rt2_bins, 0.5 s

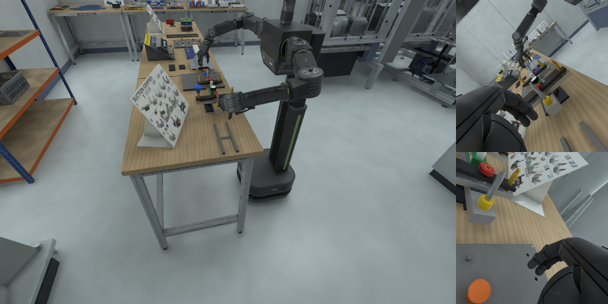R 439 -401 1021, 0 0 -100, 76 65 0, 64, tips 12 1 104, 20 77 105, 6 78 105, -8 34 55, -18 33 50. L 445 354 1071, 0 -34 -94, -1 94 -34, 52, tips 13 -7 105, 20 -71 106, 6 -72 105, -9 -34 55, -18 -33 50. Base. Camera 655 1177 1595, -19 -71 -67, -97 24 2

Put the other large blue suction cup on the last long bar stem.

0 120 105 88 129 128 127 52 128 128 128 128 128 128 128 128 128 128 128 128 128 128 128 128 128 128 128 128 128 90 128 128 128 128 128 128 128 128 128 128 128 128 128 128 128 128 128 128
